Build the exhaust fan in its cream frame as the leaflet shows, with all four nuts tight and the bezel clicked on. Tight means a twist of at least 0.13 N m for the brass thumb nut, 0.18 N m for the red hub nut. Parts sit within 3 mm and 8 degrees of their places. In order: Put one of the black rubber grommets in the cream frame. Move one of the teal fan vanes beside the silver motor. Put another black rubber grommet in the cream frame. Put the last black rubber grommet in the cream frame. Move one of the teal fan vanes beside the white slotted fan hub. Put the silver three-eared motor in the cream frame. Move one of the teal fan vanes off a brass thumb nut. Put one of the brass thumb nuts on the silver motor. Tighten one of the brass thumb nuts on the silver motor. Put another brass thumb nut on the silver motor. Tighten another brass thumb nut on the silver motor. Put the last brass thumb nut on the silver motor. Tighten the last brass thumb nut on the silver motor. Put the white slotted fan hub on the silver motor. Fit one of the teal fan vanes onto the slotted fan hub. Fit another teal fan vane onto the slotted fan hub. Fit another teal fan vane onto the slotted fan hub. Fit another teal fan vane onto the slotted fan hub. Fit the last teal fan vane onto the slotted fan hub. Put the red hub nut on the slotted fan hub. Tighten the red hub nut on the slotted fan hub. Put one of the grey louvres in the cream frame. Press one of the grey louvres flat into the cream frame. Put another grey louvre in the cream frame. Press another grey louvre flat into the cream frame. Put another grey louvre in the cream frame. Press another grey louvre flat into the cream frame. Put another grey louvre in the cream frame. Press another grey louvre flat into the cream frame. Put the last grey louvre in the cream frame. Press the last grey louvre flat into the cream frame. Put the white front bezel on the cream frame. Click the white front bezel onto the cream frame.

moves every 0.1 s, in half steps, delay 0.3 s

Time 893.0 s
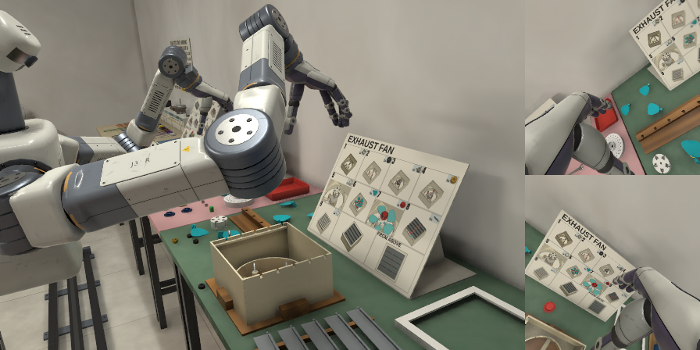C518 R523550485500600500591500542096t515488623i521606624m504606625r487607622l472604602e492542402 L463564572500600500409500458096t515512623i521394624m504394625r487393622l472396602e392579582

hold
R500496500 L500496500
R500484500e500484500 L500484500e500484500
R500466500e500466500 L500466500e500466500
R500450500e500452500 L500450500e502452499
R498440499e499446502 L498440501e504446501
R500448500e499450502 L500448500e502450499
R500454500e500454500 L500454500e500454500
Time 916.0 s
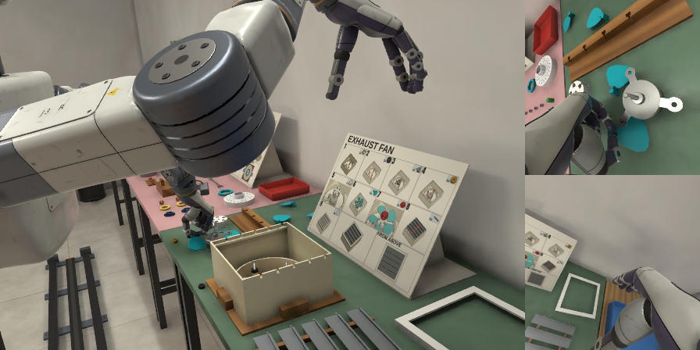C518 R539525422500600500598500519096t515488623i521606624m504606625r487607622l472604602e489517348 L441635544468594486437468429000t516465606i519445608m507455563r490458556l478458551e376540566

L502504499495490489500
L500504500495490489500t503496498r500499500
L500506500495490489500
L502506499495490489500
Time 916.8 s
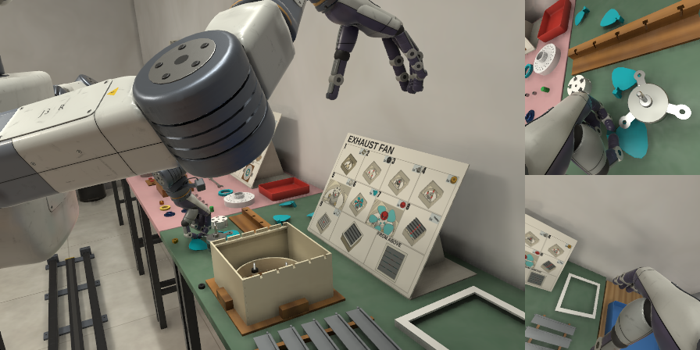C518 R539525421500600500598500519096t515488623i521606624m504606625r487607622l472604602e489517348 L441637543484596477442472424000t518465606i519446608m507455563r490457556l478458551e375534566

L501506498495490489500l501501502
L500506500497488488500
L500504500497490488500
L502504499498494492500
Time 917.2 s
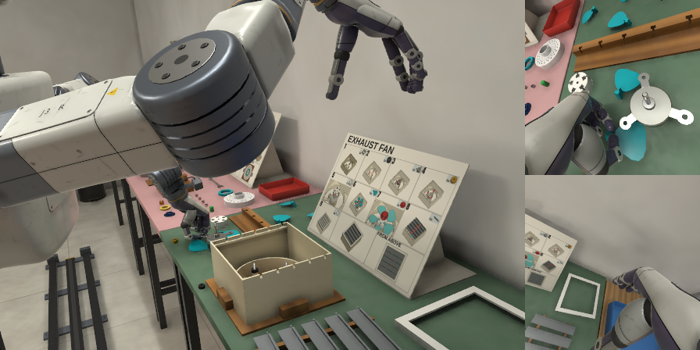C518 R539525422500600500598500519096t515488623i521606624m504606625r487607622l472604602e489517348 L442638542494596473446474420000t518465606i519446608m507456566r490458559l478459553e374532566

hold
hold
hold
Lm500500501
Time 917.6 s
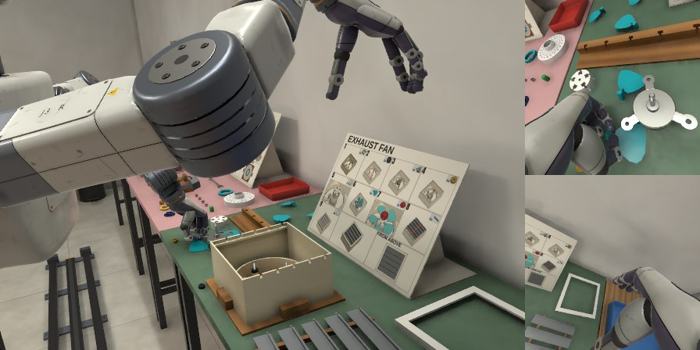C518 R539525422500600500598500519096t515488623i521606624m504606625r487607622l472604602e489517348 L442639542502596471449476417000t517465606i519446608m507456567r490458559l479460554e374531566

Lt500499500i500501500
Lt500501500i500499500m500500499
Lt500504500i500497500m500500499
L500500500t500506500i499495499
Lt500510500i498487499m500500502r500501503l500500502
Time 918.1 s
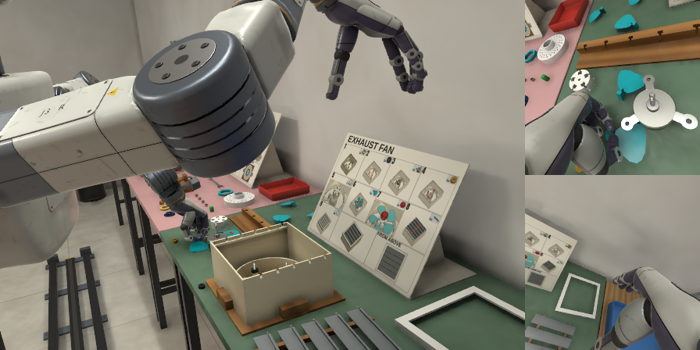C518 R539525422500600500598500519096t515488623i521606624m504606625r487607622l472604602e489517348 L442639542502596471449476417000t517465606i519445608m507456567r490458559l479460554e374532566

Lt500505501i498490500m500500506r500502503l500501504
Lt500502500i499493500r500502504l500501504
Lm499500505r500501503
Ll500500502
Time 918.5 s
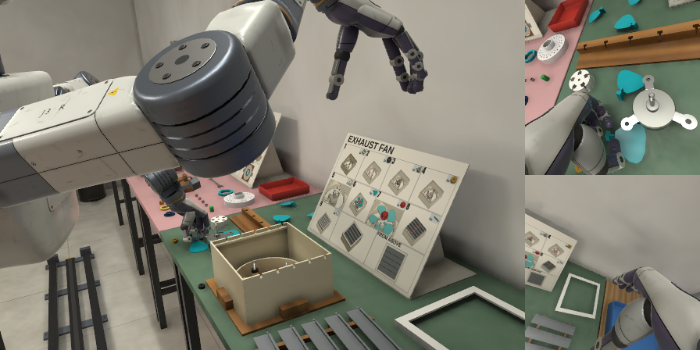C518 R539525421500600500598500519096t515488623i521606624m504606625r487607622l472604602e489517348 L442639542502596471449476417013t517474606i518436607m507456568r490459561l479460555e374532566

L500496500r500500502
L500480500m500500501
L500462500502504499500
L498458507506524498500
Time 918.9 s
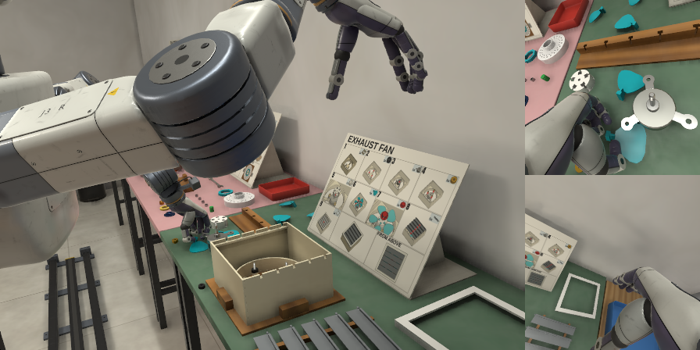C518 R539525422500600500598500519096t515488623i521606624m504606625r487607622l472604602e489517348 L442639542502596471449476417015t517474606i517432607m506457574r490460565l478461559e374532566

L494468516510548497500
L490482523514568496500e492446492
L486492526517578495500e494454491
L486496526518582491500e492462492
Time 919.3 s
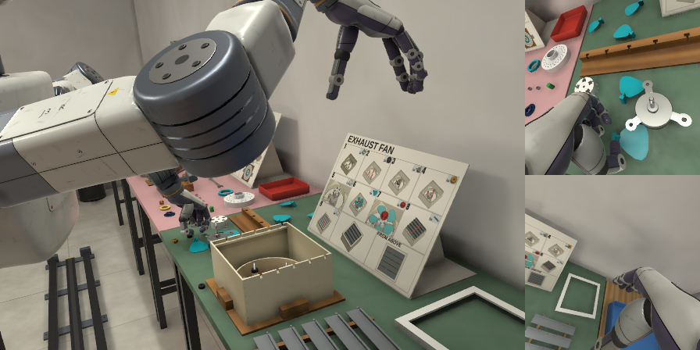C518 R539525421500600500598500519096t515488623i521606624m504606625r487607622l472604602e489517348 L442632543500596474441478422015t517474606i517432607m506457574r490460566l478461559e373526565

L484498527516584490500e490470492
L484498527513584488500
L482498527513582486500
L482498527509578485500
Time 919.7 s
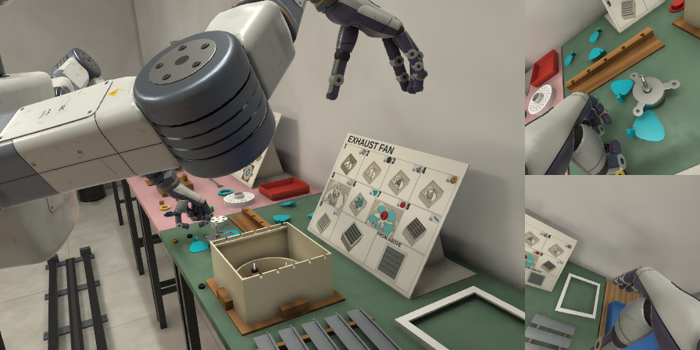C518 R539525422500600500598500519096t515488623i521606624m504606625r487607622l472604602e489517349 L439631549493599487409488461015t517474606i517432607m506457574r490460566l478461559e372516564

L482500525507574486500
L486512518503556489500
L494524510502534491500
L499522504
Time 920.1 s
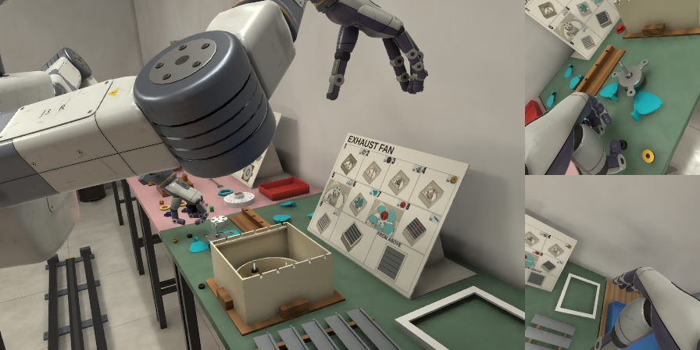C518 R539525421500600500598500519096t515488623i521606624m504606625r487607622l472604602e489517348 L436630555498600498401498514015t517474606i517432607m506457574r490460566l478461559e366515562

L501512502499504498500
L500502500
hold
hold
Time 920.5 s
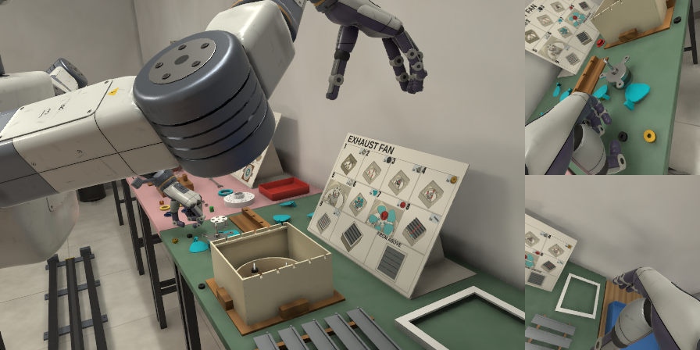C518 R539525422500600500598500519096t515488623i521606624m504606625r487607622l472604602e489517348 L435634557503600499406503535015t517474606i517432607m506457574r490460566l478461559e362522562

L500514500
L502528499
L502534499
L500528500
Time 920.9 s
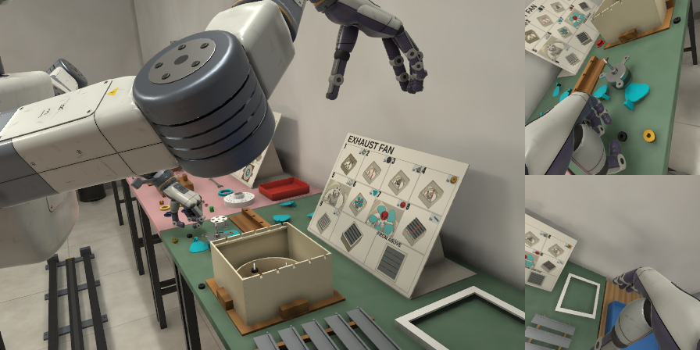C518 R539525421500600500598500519096t515488623i521606624m504606625r487607622l472604602e489517348 L435634557503600499406503535015t517474606i517432607m506457574r490460566l478461559e362522562

L500520500
L500516500
hold
hold
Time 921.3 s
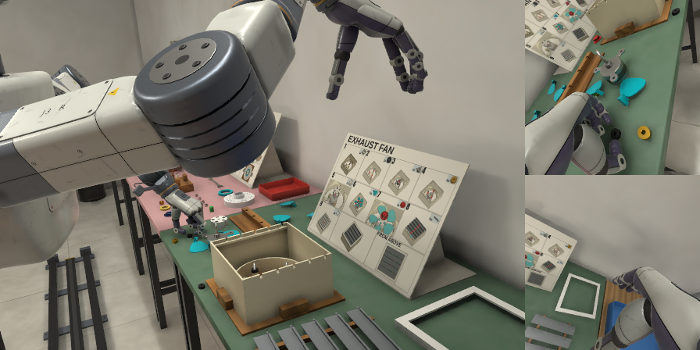C518 R539525422500600500598500519096t515488623i521606624m504606625r487607622l472604602e489517348 L435640557503600499406503535015t517474606i517432607m506457574r490460566l478461559e364526563

hold
Lt501495500i501505500
hold
hold
Li500505500
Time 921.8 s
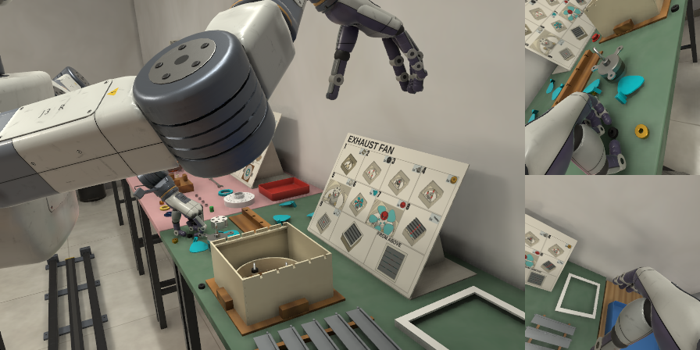C518 R539525421500600500598500519096t515488623i521606624m504606625r487607622l472604602e489517349 L435641556503600499406503535015t517474606i517432607m506457574r490460566l478461559e365528563

hold
Lt500499500i500505500
Lt500497500i501505500
Lt500501500i500501500
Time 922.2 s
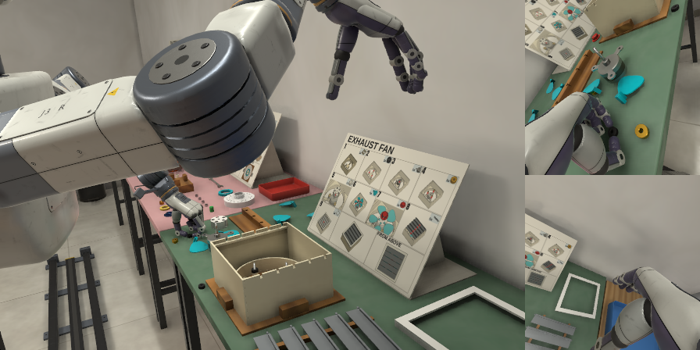C518 R539525421500600500598500519096t515488623i521606624m504606625r487607622l472604602e489517348 L435641557503600499406503535007t518469606i518438608m506457574r490460566l478461559e365528563

Lt500499499i500502499m500500499r500500499l501500499
Lt500497498i500503498m500500497r500500497l501500497
hold
Lt500496499i501505498m500500497r500500497
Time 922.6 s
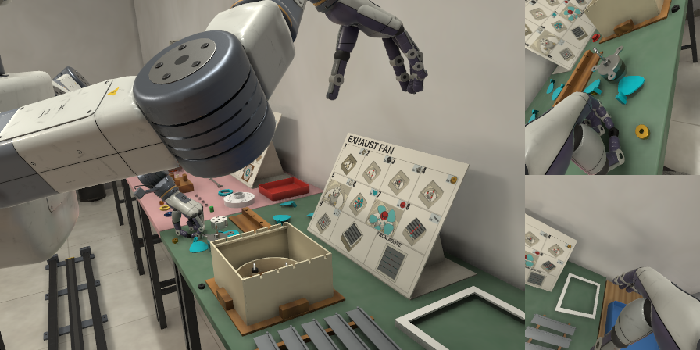C518 R539525421500600500598500519096t515488623i521606624m504606625r487607622l472604602e489517348 L435641556503600499406503535006t518469606i518441608m506457574r490460566l478461559e365528563

Lm500500497r500500497l501500498
Lm500500497l501500498
Lm500500497r500500497l500500498
Lm500500497r500500497l500500498
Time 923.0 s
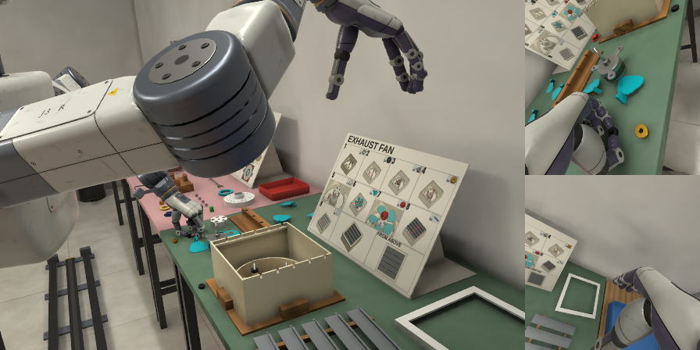C518 R539525421500600500598500519096t515488623i521606624m504606625r487607622l472604602e489517349 L435641557503600499406503535004t518467606i518441608m506457571r490460562l479461556e365528563

hold
Lm500500497r500499498l500499498e513492501
hold
Le519490503
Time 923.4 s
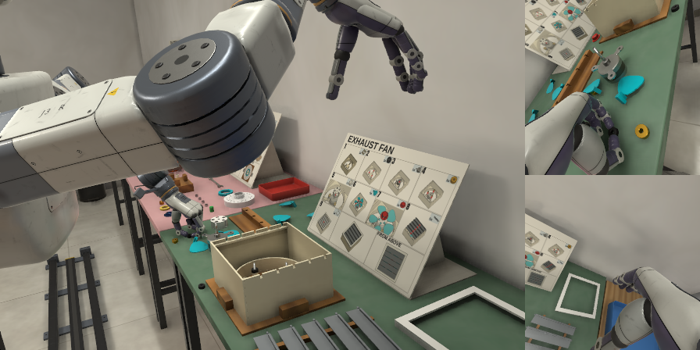C518 R539525421500600500598500519096t515488623i521606624m504606625r487607622l472604602e489517348 L435641557503600499406503535003t518467606i518441608m506456567r491460559l479460554e365528563

Lm500499498r499499499l500499499
Le519490503
hold
Lr500498499l500499499e515490502
